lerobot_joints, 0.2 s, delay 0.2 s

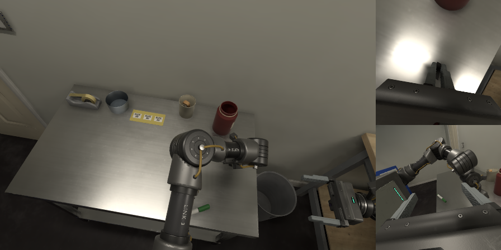R joints 54 46 -16 136 -50 22 -78, 387 -107 273, 0 100 -7, 100 0 -4, 110. L joints 111 4 -115 92 -69 0 10, 595 75 15, 33 8 -94, 22 -98 0, 12. Torso joints 618. Camera 159 269 876, 56 2 -83, 15 -99 8
{"right_j1.pos": 53.6, "right_j2.pos": 46.0, "right_j3.pos": -16.1, "right_j4.pos": 135.8, "right_j5.pos": -50.0, "right_j6.pos": 22.0, "right_j7.pos": -77.7, "right_grip.pos": 100, "left_j1.pos": 110.6, "left_j2.pos": 4.4, "left_j3.pos": -115.5, "left_j4.pos": 92.5, "left_j5.pos": -69.0, "left_j6.pos": -0.2, "left_j7.pos": 9.9, "left_grip.pos": 11, "t1.pos": 617.9}

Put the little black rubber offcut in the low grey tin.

{"right_j1.pos": 53.6, "right_j2.pos": 46.0, "right_j3.pos": -16.1, "right_j4.pos": 135.9, "right_j5.pos": -50.0, "right_j6.pos": 21.9, "right_j7.pos": -77.7, "right_grip.pos": 100, "left_j1.pos": 111.5, "left_j2.pos": 5.3, "left_j3.pos": -115.1, "left_j4.pos": 92.9, "left_j5.pos": -69.3, "left_j6.pos": 0.5, "left_j7.pos": 9.2, "left_grip.pos": 0, "t1.pos": 618.0}
